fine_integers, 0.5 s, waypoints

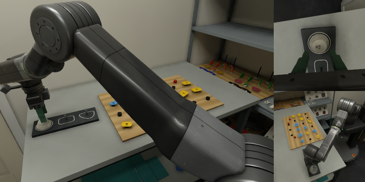R 640 406 65, 1 0 -100, 100 1 1, 50. Base. Camera -32 250 519, 80 -31 -52, -37 -93 -2
63999,40639,6520,22097,22267,70,4997,0,0,0

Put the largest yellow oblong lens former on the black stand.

63164,21730,7642,20946,23422,-10,5692,2,1,-1
